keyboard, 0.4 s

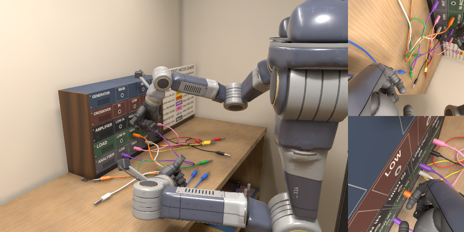R -160 350 1010, -65 71 -26, 25 53 81, 11, tips 17 28 107, 18 66 108, 6 43 73, -10 39 64, -21 38 57. L 18 359 741, 58 -30 76, 28 -80 -53, 11, tips 18 -28 106, 17 -66 108, 7 -43 75, -10 -40 66, -21 -39 59. Base. Camera 1311, 0 28 96, 100 1 0

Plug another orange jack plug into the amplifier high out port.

R> a21 f18 s54 i11 q10 l3 x1 middle 0 0 1 ring 0 1 1 little 0 1 1
